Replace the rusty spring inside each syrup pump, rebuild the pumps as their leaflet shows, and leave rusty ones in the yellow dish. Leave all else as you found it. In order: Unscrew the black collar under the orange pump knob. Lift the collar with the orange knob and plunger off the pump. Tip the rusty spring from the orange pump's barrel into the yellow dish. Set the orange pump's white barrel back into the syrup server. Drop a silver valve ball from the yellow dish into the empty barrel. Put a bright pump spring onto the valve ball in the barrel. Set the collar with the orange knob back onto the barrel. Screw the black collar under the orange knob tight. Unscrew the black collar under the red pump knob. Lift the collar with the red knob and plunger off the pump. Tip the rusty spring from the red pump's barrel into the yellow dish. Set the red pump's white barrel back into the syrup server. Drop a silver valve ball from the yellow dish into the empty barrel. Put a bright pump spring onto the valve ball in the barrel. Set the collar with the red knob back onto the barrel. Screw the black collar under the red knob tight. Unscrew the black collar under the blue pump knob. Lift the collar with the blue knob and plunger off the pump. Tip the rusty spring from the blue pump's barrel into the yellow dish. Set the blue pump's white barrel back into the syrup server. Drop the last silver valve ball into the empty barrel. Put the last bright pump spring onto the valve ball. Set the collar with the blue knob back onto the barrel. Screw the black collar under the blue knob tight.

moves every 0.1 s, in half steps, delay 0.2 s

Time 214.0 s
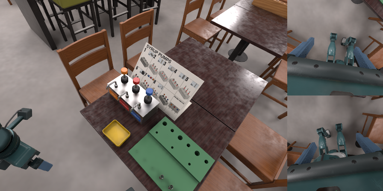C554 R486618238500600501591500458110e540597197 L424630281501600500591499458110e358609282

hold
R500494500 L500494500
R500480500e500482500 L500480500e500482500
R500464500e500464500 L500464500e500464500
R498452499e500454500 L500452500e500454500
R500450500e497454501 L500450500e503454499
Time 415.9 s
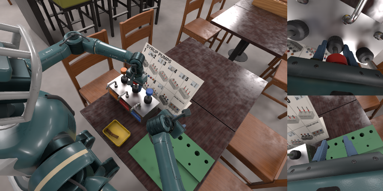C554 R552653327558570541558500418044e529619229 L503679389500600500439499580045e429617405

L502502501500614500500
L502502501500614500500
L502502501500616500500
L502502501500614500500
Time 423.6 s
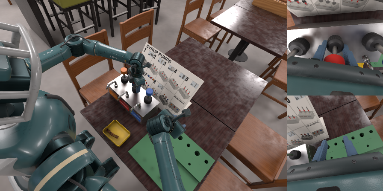C554 R552653327558570541558500418044e529618229 L502679390500600499527499404044e429620406

L504502502501526498500
L504502502501510498500
hold
hold
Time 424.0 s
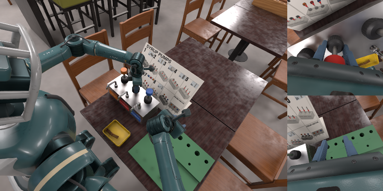C554 R552653327558570541558500418044e529618229 L502679390499600499512499401044e429621406

L504502500501502498514
L504502500501502498511
hold
L500500500500500500500
L500498500500478500500
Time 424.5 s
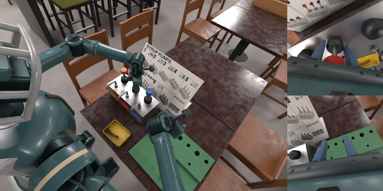C554 R552654327558570541558500418044e529619229 L503680390500600500511500401055e429621406

L500500500500438500500
L500500500500408500500
Re499500502 L500500500500394500500e500492500
L500500500500390500500
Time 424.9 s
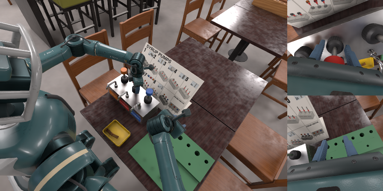C554 R552653327558570541558500418044e529618229 L502680390500600500548500412055e429621406

L500500500500388500500
L500500500500388500500
L498498499500390500500
L498498499500388500500
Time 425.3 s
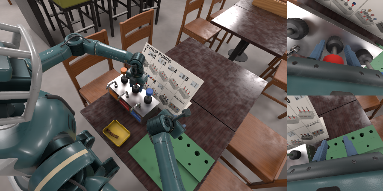C554 R552653327558570541558500418044e529619229 L502680390500600500594500465055e429619405

L498498499500388500500
L500500500500402500500
L500500500501426498500
L500500500501454498479
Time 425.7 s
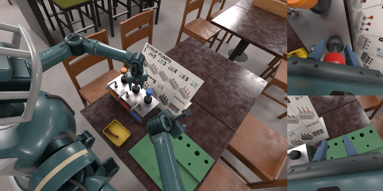C554 R552653327558570541558500418044e529619229 L502679389500600500590500544055e429619406

L499500502500480500500
hold
L500500500
L500500500500518500500
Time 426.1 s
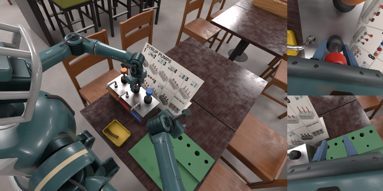C554 R552653327558570541558500418044e529619229 L502679389501600501574499567044e429619406

L500502500500546500500
L499502502500572500500
L500502500500586500500
L502502501500580500500
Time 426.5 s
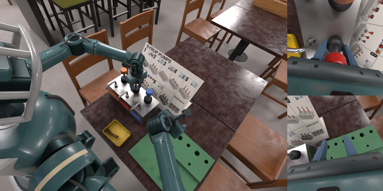C554 R552653327558570541558500418044e529618229 L502679389501600500586499552044e429619406

L503502499500562500500
L502502501500540500500
L502502501500520500500
hold
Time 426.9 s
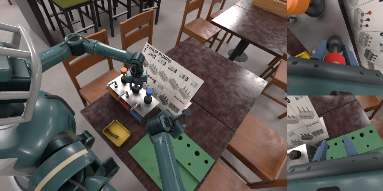C554 R552653327558570541558500418044e529619229 L502679390500600500600500506044e429620406

hold
L502502501500504500514
L502502501500504500512
hold
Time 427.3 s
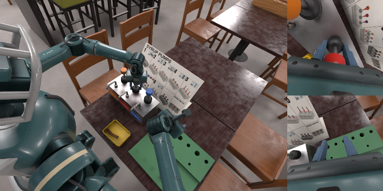C554 R552653327558570541558500418044e529619229 L502679390500600500600500502046e429620406

hold
L498498499500502500510
L498488499
L500472500
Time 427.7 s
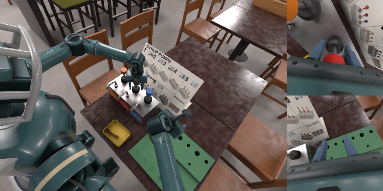C554 R552653327558570541558500418044e529619229 L502680390500600500600500500061e429620406

L499448502
L499428502
L500414500
L504410497
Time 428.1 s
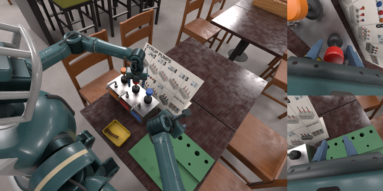C554 R552653327558570541558500418044e529619229 L502670390500600500600500500066e429615406

L507420495500506500500
L509436491500518500500
L514464485500534500500
L521486477500550500500
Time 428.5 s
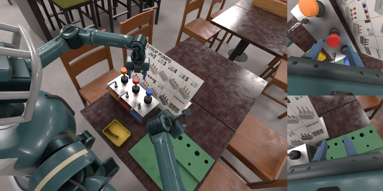C554 R552653327558570541558500418044e529619229 L503653389501600500600499494066e430607403

L530504468500570500500
L535512462500584500500
L540514460500590500500
L542512461501592498500
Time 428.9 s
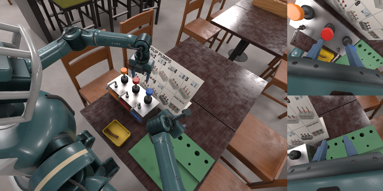C554 R552653327558570541558500418044e529619229 L509652383500600499586499448066e436607397

L536512464501584498500
L531512471500572500500
L525510477500558500500
L519508480501546498500
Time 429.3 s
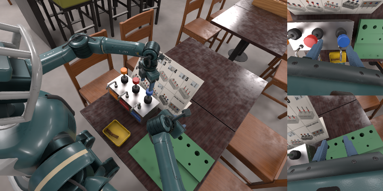C554 R552653327558570541558500418044e529619229 L517654376500600499541499409066e444609388

L513506487501532498500
L508504493500518500500
L504502497500508500500
hold
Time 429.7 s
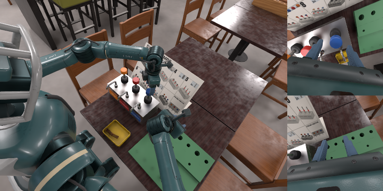C554 R552653327558570541558500418044e529619229 L520656373500600499516499401066e446610383

hold
L500510500
L500524500
L497546501
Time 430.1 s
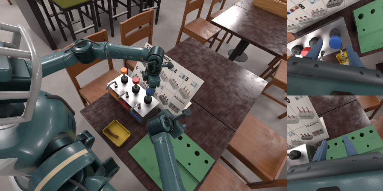C554 R552653327558570541558500418044e529619229 L520657373500600499515499401066e446610384

L496564500
L496570498
L499566497
L500554500
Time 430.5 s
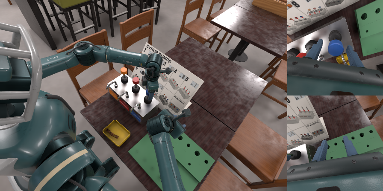C554 R552653327558570541558500418044e529619229 L520670372500600499515499401066e446616386

L502540501
L502526501
L500518500500500500468
L500510500
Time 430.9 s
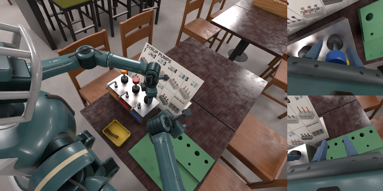C554 R552653327558570541558500418044e529619229 L520678372500600499515499401066e446621386

L499506502
hold
hold
hold
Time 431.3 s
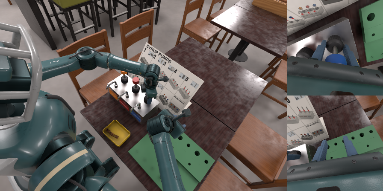C554 R552653327558570541558500418044e529619229 L520679373500600499515499401045e446622386

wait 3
L502500501500458500500
L502500501500416500500
L502500501500396500500
L502498501500390500500
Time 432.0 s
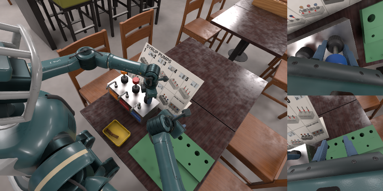C554 R552653327558570541558500418044e529619229 L520679373500600499543499410044e446622386

L502498501500388500500
L502498501500388500500
L501498503500388500500
L499498502500388500500
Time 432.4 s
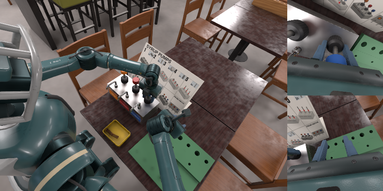C554 R552653327558570541558500418044e529619229 L519679372500600500591499459044e446622386

L499498502500388500500
L499498502500388500500
L499498502500388500500
L499498502500388500500
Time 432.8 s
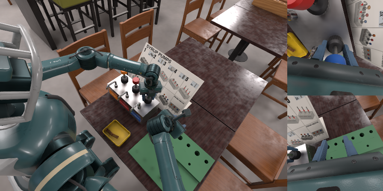C554 R552654327558570541558500418044e529619229 L520679372501600500592499539044e446621386

L500498500500388500500
L500498500500388500500
L500498500500388500500
L499498502500388500500
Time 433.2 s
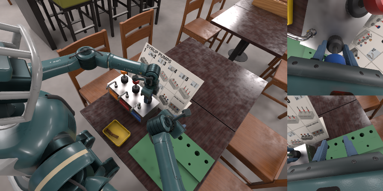C554 R552653327558570541558500418044e529619229 L520679372500600500533499594044e446621385

L499498502500388500500
L497498501500388500500
L497498501500388500500
L498498499500388500500
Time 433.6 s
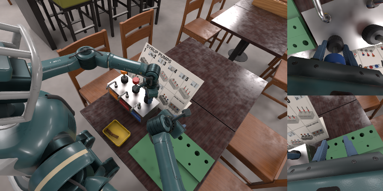C554 R552654327558570541558500418044e529619229 L520679372500600501445499583044e446621386

L500498500500388500500
Re499500502 L500498500500388500500e500490500
L500498500500388500500
L500498500500388500500
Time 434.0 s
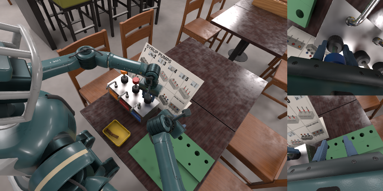C554 R552653327558570541558500418044e529619229 L521679372500600500404499526044e446620386

L500498500500388500500
L500498500500392500500
L500498500500412500500
L500498500500438500514
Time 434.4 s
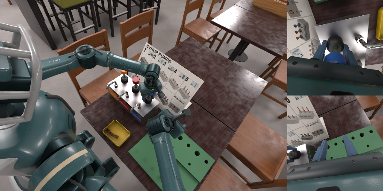C554 R552653327558570541558500418044e529619229 L520679373499600500420499440044e446619386

L502498501500468500511
L500500500500490500500
hold
L500500500500506500500
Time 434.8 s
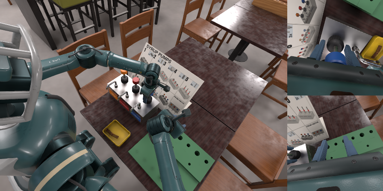C554 R552653327558570541558500418044e529619229 L520678373500600500441500419055e446619385

L502500501500542500500
L500502500500580500500
L500502500500602500500
L500500500500608500500
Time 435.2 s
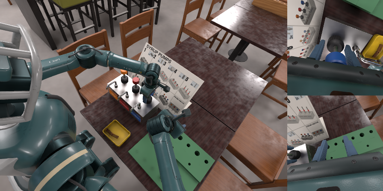C554 R552654327558570541558500418044e529619229 L521679373500600500420500440055e446619385

L500498500500612500500
L498500499500612500500
L500500500500612500500
L500502500500610500500
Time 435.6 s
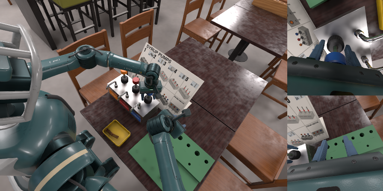C554 R552653327558570541558500418044e529619229 L521679372500600500401500517055e446619386

L500502500500612500500
L500500500500612500500
L500500500500610500500
L501500498500612500500
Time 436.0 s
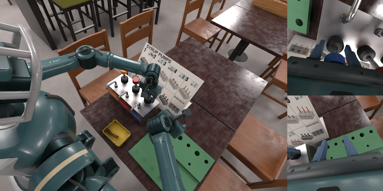C554 R552653327558570541558500418044e529619229 L520679372500600500437500578055e446620385

L501500498500612500500
L500500500500612500500
L500502500500612500500
L500502500500612500500
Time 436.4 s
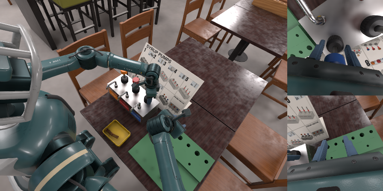C554 R552653327558570541558500418044e529619229 L520679372500600501514499599055e446620385

L500500500498612499500
L500500500498612499500
L499500502500612500500
L500500500500612500500
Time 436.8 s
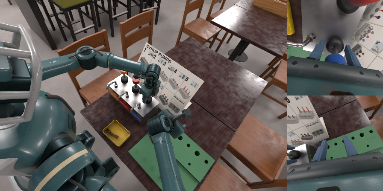C554 R552653327558570541558500418044e529619229 L520679372501600500587500548055e446621386

L500500500500612500500
L502502501500612500500
L502502501500612500500
L500500500500612500500
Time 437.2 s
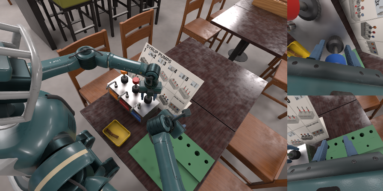C554 R552653327558570541558500418044e529619229 L520679372500600500595499469055e446621385

L498500499500612500500
L499500502500608500500
L500500500500586500500
L500500500500558500479
